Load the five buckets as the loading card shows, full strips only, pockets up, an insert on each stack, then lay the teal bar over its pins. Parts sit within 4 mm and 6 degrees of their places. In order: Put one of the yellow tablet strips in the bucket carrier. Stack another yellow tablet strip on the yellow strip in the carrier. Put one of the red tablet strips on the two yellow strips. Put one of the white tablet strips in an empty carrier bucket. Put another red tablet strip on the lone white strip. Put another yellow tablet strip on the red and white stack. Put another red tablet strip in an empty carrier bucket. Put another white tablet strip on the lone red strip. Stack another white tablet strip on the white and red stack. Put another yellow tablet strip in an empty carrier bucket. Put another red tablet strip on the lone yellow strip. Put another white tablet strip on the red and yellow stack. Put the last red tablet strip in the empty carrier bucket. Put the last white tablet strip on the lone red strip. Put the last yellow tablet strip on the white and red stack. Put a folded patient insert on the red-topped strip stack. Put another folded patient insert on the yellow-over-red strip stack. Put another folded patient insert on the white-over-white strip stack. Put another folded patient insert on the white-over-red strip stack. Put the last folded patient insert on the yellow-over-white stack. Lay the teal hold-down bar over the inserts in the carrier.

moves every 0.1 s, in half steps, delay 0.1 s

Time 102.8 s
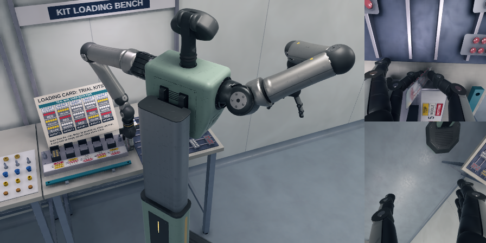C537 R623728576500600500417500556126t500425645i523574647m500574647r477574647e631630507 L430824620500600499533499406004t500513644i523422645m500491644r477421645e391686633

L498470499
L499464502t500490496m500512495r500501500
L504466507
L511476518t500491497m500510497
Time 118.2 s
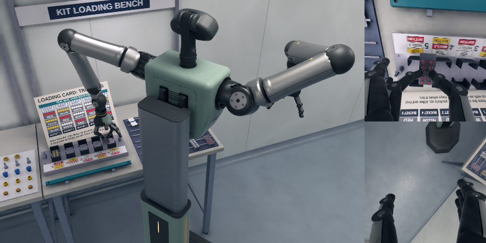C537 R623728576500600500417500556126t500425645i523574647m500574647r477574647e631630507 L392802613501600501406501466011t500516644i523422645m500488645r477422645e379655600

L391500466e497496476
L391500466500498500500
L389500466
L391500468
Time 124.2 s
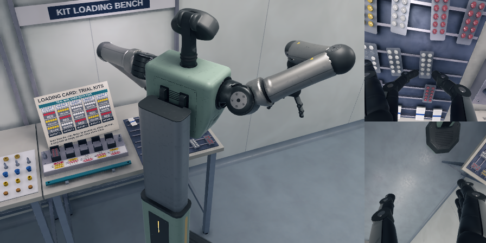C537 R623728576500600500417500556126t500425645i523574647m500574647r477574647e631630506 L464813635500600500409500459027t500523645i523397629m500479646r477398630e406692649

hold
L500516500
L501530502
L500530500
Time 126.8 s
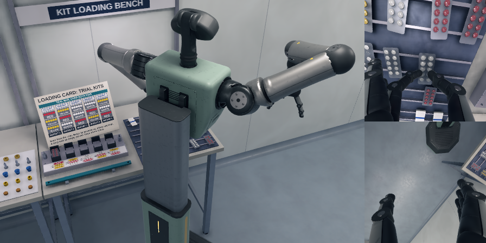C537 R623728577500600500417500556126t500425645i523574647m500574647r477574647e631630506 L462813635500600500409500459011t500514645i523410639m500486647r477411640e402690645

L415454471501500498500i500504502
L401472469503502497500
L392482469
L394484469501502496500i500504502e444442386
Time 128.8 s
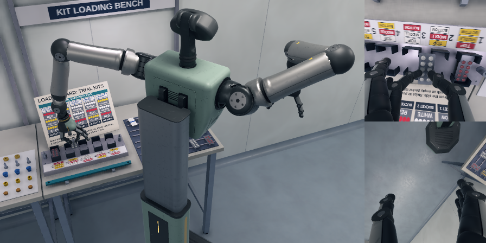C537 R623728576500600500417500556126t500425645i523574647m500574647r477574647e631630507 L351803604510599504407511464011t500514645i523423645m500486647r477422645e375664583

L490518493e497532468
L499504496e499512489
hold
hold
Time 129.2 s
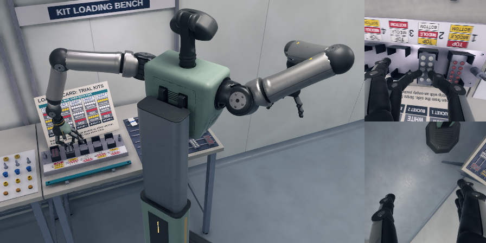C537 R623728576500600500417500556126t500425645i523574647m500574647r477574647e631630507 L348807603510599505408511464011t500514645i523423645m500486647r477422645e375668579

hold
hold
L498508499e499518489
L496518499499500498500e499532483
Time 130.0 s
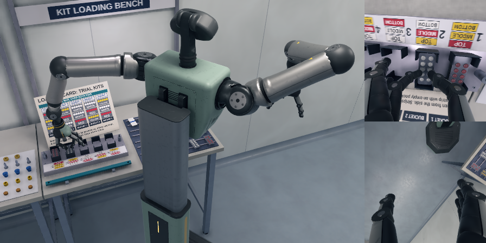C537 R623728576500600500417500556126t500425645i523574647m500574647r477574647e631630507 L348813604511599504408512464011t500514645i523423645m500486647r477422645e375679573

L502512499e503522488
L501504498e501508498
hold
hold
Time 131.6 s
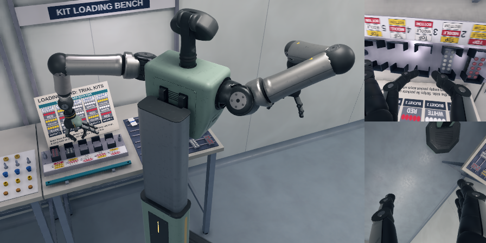C537 R623728576500600500417500556126t500425645i523574647m500574647r477574647e631629507 L367801614509600503407510463025t500522645i523398629m500479646r477397629e376669569

L596498551e496510522
L594500548499500502500e495516526
L592498550499500502500e495522540
L588496549499502504500e495522546
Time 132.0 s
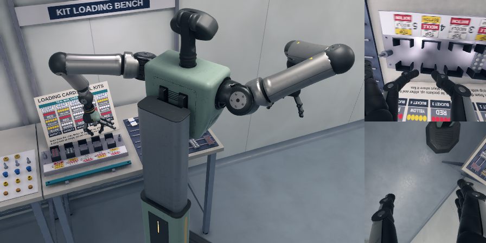C537 R623728576500600500417500556126t500425645i523574647m500574647r477574647e631629507 L388801625507600502407507464025t500522645i523397629m500479646r477397629e374672576

L587496550
L591498553499500502500
L591502552499500504500
L596502551e509526592
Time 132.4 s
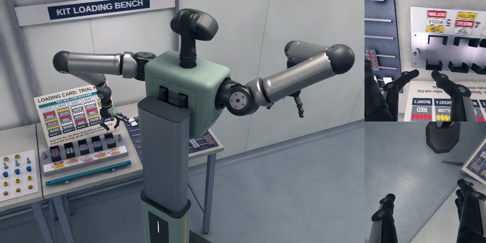C537 R623728576500600500417500556126t500425645i523574647m500574647r477574647e631630507 L408801637504600502407504464025t500522645i523397629m500479646r477397629e375676592

L598504551499502502500e519526606
L594508550499502504500e532512628
L590514547e549502639
L589520547499500502500e560508632
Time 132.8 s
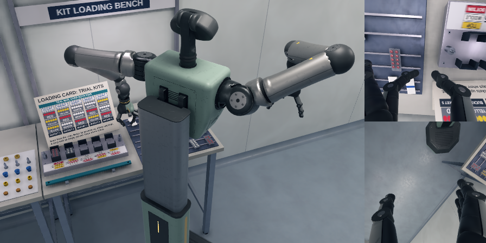C537 R623728577500600500417500556126t500425645i523574647m500574647r477574647e631629507 L429803648501600501406502465025t500522645i523397629m500479646r477397629e382679619

L585528544499500502500
L576528539499500502500
L555528526
L530524513
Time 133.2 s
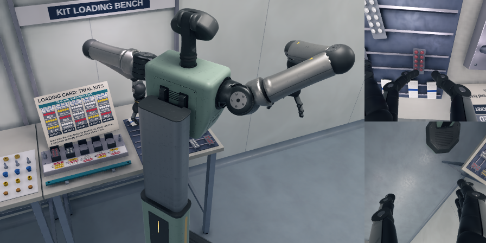C537 R623728577500600500417500556126t500425645i523574647m500574647r477574647e631630506 L446810657500600500406500465025t500522645i523397629m500479646r477397629e395684639

L512514503
hold
hold
hold
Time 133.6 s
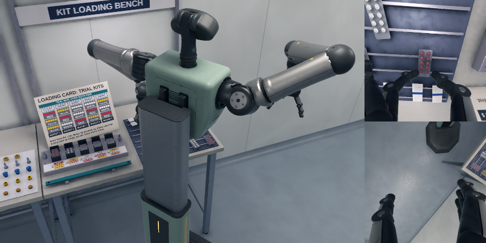C537 R623728576500600500417500556126t500425645i523574647m500574647r477574647e631630506 L447812657500600500406500465025t500522645i523397629m500479646r477397629e397685641

L504516499
L506534500
L504536499
L502528499
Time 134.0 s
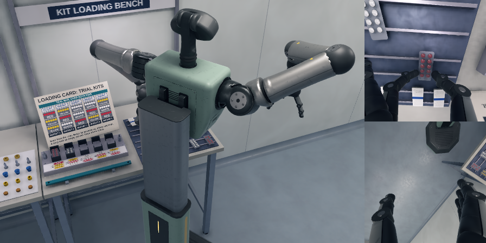C537 R623728576500600500417500556126t500425645i523574647m500574647r477574647e631630506 L448818658500600500406500465025t500522645i523397629m500479646r477397629e401688645

L501516496
hold
L499498498
Lm500501500
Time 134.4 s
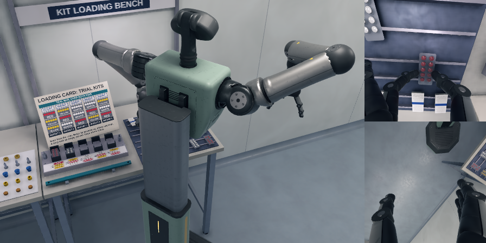C537 R623728576500600500417500556126t500425645i523574647m500574647r477574647e631630506 L448820657500600500406500465025t500522645i523397629m500479646r477397629e402689646

Lm500505500
hold
Lm500505500
Lm500505500
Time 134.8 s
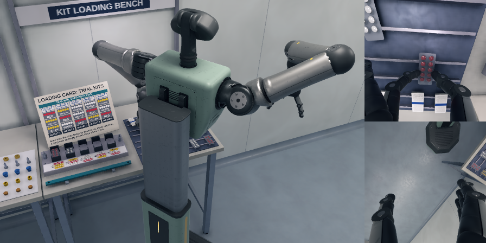C537 R623728576500600500417500556126t500425645i523574647m500574647r477574647e631630506 L448820658500600500406500465021t500522645i523397629m500484646r477397629e402689646

Lm500505500
Lt500498500m500503499
Lt500494499i500503503m500507497r500503503
Lt500493498i500505504m500508497r500506505
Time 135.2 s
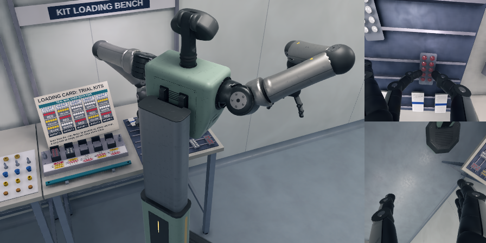C537 R623728576500600500417500556126t500425645i523574647m500574647r477574647e631630506 L448820658500600500406500465016t500521645i523398629m500488646r477398629e402689646

Lt500493498i500506505m500508497
Lt500494498i500506505m500508497r500505504
L499496498t500494498i500506505m500509496r500506504
L499478498i500507505m500510496r500507505
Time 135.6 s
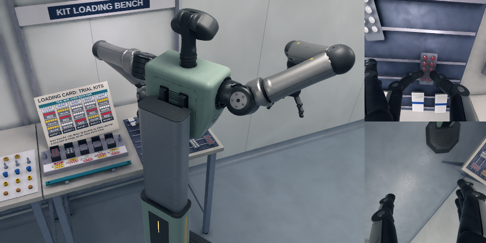C537 R623728576500600500417500556126t500425645i523574647m500574647r477574647e631630506 L448820657500600500406500465011t500518644i523405635m500490645r477405635e402689645

L495458496t500493497i500504503m500511495r500507504
L475440484t500492497i500503502m500512494r500507504
L451432469t500491497i500504502m500513494r500506504
L431444457501498498500t500490496m500515493r500505503
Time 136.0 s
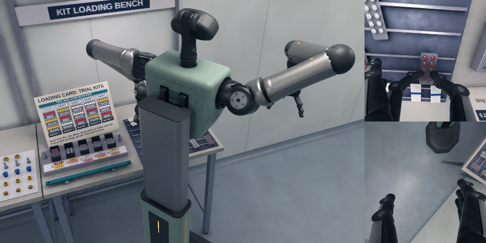C537 R623728577500600500417500556126t500425645i523574647m500574647r477574647e631630506 L443808655500600500406500465011t500518644i523410639m500490645r477413640e392683635

L418462451t500489496i500505503m500516493r500506503
L411476447501500498500t500488496i500506504m500517492
L407482446501500498500i500507504r500505502
L409488447i500504502e467466405
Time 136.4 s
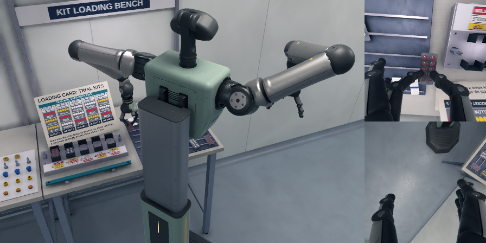C537 R623728576500600500417500556126t500425645i523574647m500574647r477574647e631630506 L423802644502600501406502465011t500518644i523417643m500490645r477419643e380675614

L409492448501498498500e475468407
L407494446t500488495i500502500r500502501e483466416
L408498444501500498500e491468431
L407500446i500503501e495472438
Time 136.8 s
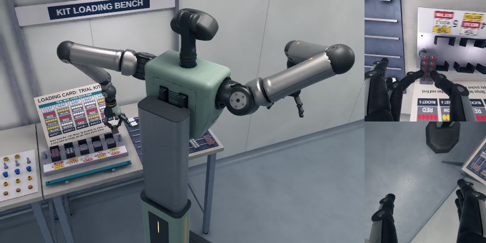C537 R623728576500600500417500556126t500425645i523574647m500574647r477574647e631630507 L403801633503600501407503464011t500518644i523420644m500490645r477422644e376667595

L406500450
L404500449502498499500
L405500447
L404500443501500498500e502488463
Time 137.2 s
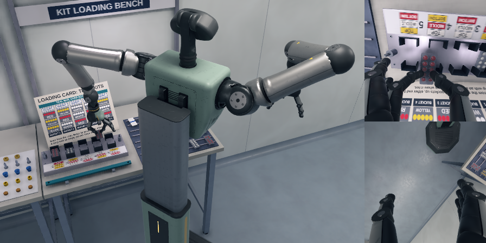C537 R623728576500600500417500556126t500425645i523574647m500574647r477574647e631629507 L382801622504600502407505464011t500518644i523422645m500490645r477422645e375662585

L410500445501500498500e502494465
L411500447e502496473
L410502451502500499500e500506479
L414506452
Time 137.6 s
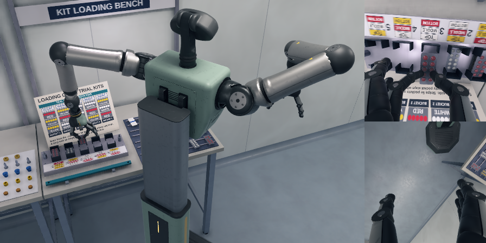C537 R623728576500600500417500556126t500425645i523574647m500574647r477574647e631630507 L361802611506600503407507464011t500518644i523422645m500490645r477422645e376662579

L424512453500498500500
L449520468
L475524484500500500500
L492516493
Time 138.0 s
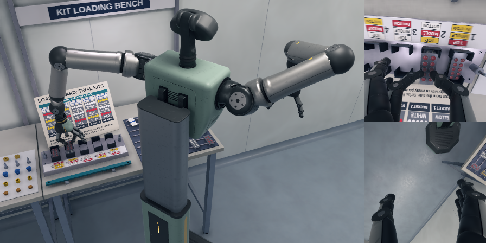C537 R623728576500600500417500556126t500425645i523574647m500574647r477574647e631630507 L349806605507600503407507463011t500518644i523422645m500490645r477422645e375667578

hold
hold
hold
L502508499
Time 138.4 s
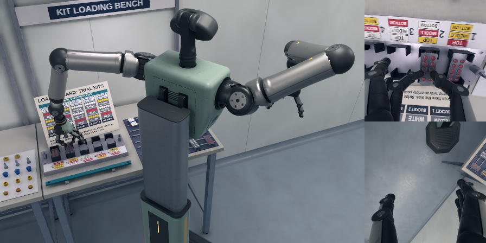C537 R623728576500600500417500556126t500425645i523574647m500574647r477574647e631630507 L349807605506600503407507463011t500518644i523422645m500490645r477422645e375668578

L502518499498498501500
L502522499e498526491
L503522497500500500500e498534477
L501522496e500534477
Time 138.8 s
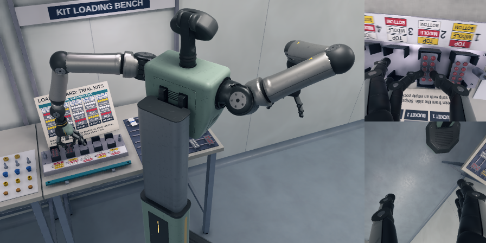C537 R623728577500600500417500556126t500425645i523574647m500574647r477574647e631629507 L349811604506600502407506463011t500518644i523422645m500490645r477422645e374673576

L501518496e501530482
L502510499e499518489
Le499506496
hold
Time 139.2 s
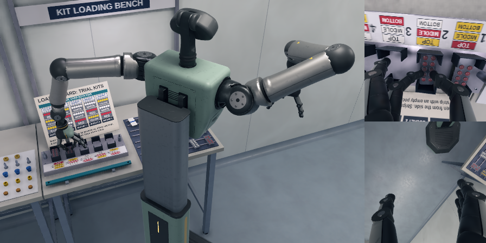C537 R623728576500600500417500556126t500425645i523574647m500574647r477574647e631630507 L350814604506600502407506463011t500518644i523422645m500490645r477422645e375677574

hold
L501496498m500516492
Lt500492497i500494497m500510495r500494497
L501496498t500499499i500486492m500499499r500487493
L501492498t500503500i500481489m500491501r500482489
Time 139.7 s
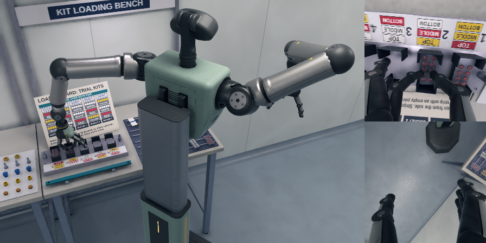C537 R623728576500600500417500556126t500425645i523574647m500574647r477574647e631630507 L350814604506600502407506463011t500518644i523419644m500490645r477419643e375677574

L501474498t500504501i500487492m500489502r500485491
L506456500t500502501i500489492m500493502r500489493
L534448504t500503501i500492493m500495501r500492494
L567450507500502500500t500502500
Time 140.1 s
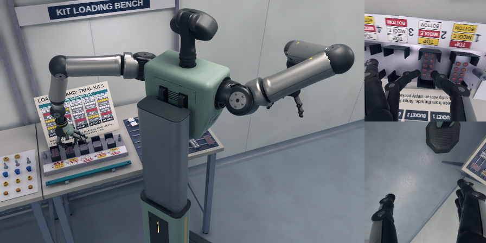C537 R623728576500600500417500556126t500425645i523574647m500574647r477574647e631629507 L351807605506600502407506463022t500521645i523402633m500481647r477401632e375669571

L593468510
L608490515500502500500
L610500517500504500500e499488516
L610502515499504502500e497488530
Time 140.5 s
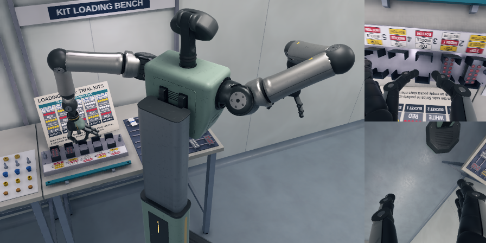C537 R623728576500600500417500556126t500425645i523574647m500574647r477574647e631629507 L372802607505600502407506464026t500522645i523398629m500479647r477399630e376663571

L611500513e497500524
L609498511500504500500e497512518
L610496509e495516524
L610496509500502500500e494522529
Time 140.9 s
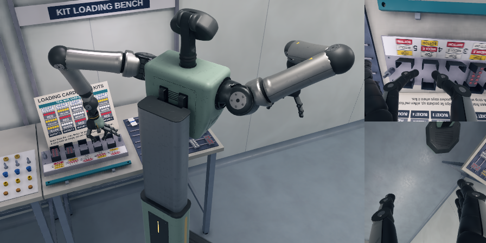C537 R623728576500600500417500556126t500425645i523574647m500574647r477574647e631630507 L396802610504600501406504467026t500523645i523397629m500479647r477399630e375665576

L607496510499504502500e493532544
L607498512
L606500514500504500500
L606502516500504500500e509536628
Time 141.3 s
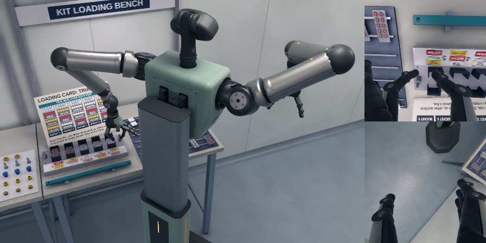C537 R623728576500600500417500556126t500425645i523574647m500574647r477574647e631630507 L420801612503600501405503469026t500523645i523397629m500479647r477399630e374672589

L608502515499504502500e533530672
L608504509e556536685
L612508510500502500500e579550679
L612512508500504500500e596568655
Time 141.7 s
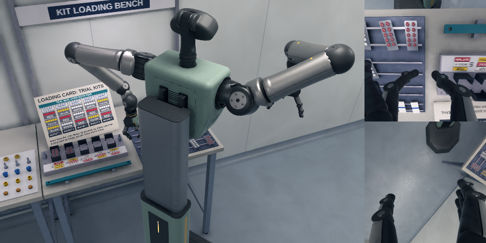C537 R623728577500600500417500556126t500425645i523574647m500574647r477574647e631630507 L443803615502600501404502471026t500523645i523397629m500479647r477399630e387681628

L614512510e608578629
L613510514499502502500e621580614
L612510510498502501500e634572597
L609510513499504502500e641556583
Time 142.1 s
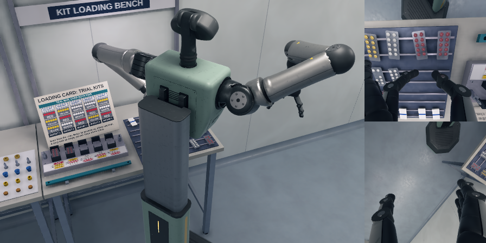C537 R623728576500600500417500556126t500425645i523574647m500574647r477574647e631630506 L469805618501600500404502473026t500523645i523397629m500479647r477399630e413697652

L609510513e641544566
L607512512499502502500e636536548
L603514511e624530532
L591518508500502500500e606524516
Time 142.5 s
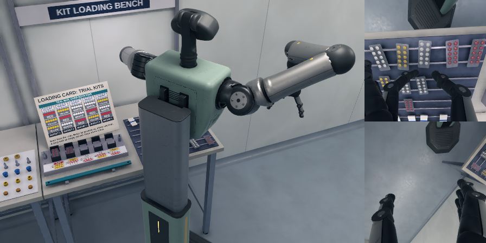C537 R623728576500600500417500556126t500425645i523574647m500574647r477574647e631630506 L493808620500600500403500476026t500523645i523397629m500479647r477399630e442706663

L567522505
L538522505
L514514502
hold
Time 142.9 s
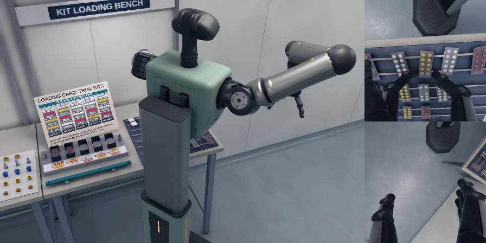C537 R623728576500600500417500556126t500425645i523574647m500574647r477574647e631630506 L506813622500600500403500476026t500523645i523397629m500479647r477399630e453709663

L499500498
hold
L498502499
L494516500
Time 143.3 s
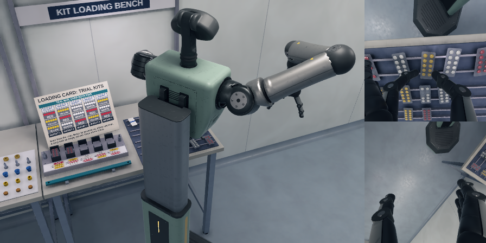C537 R623728576500600500417500556126t500425645i523574647m500574647r477574647e631630506 L506813622500600500403500476026t500523645i523397629m500479647r477399630e453710663

L492528500500502500500
L492530500
L494524498
L496512499
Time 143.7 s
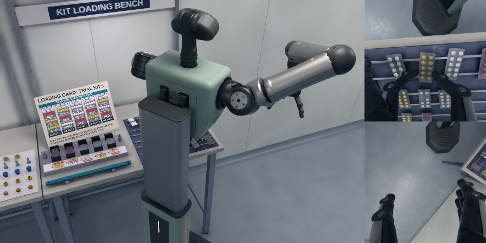C537 R623728576500600500417500556126t500425645i523574647m500574647r477574647e631630506 L505819622500600500403500477026t500523645i523397629m500479647r477399630e452713662

hold
hold
Lt500498500m500503500
Lt500495500m500506500
hold
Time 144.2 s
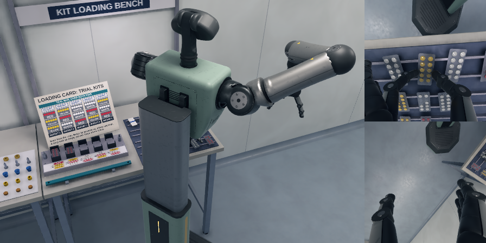C537 R623728576500600500417500556126t500425645i523574647m500574647r477574647e631630506 L505820622500600500403500477024t500522645i523397629m500480647r477399630e452713662

Lt500495500m500506500
Lt500499500m500503499
Lt500495498i500501502m500509496r500500499
Li500503503m500509496r500502501
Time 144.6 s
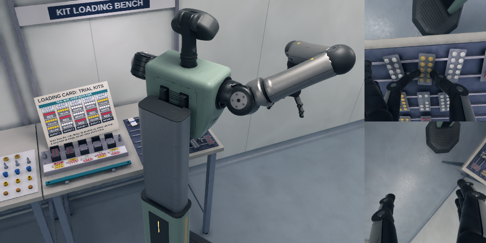C537 R623728576500600500417500556126t500425645i523574647m500574647r477574647e631630506 L505820622500600500403500477016t500518645i523397629m500485646r477399631e452713662

Lt500494498i500505504m500510497r500503502
Lt500495498i500506505m500509497r500502501
Lt500494498i500506505m500510496r500501500
L498498499t500493498i500506505m500511496r500499500
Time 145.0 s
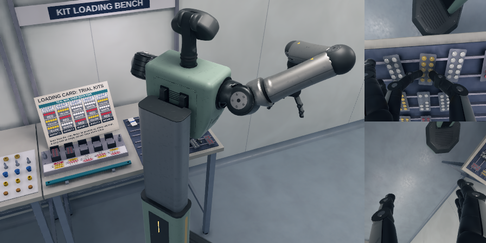C537 R623728576500600500417500556126t500425645i523574647m500574647r477574647e631630506 L505820622500600500403500477011t500516644i523403634m500488646r477407637e452713662

Lt500492497i500507505m500512495r500499499
Lt500491497i500506504m500514494r500499499
Li500505503m500515494r500502501
L499498498t500489496i500505503m500516493r500505503
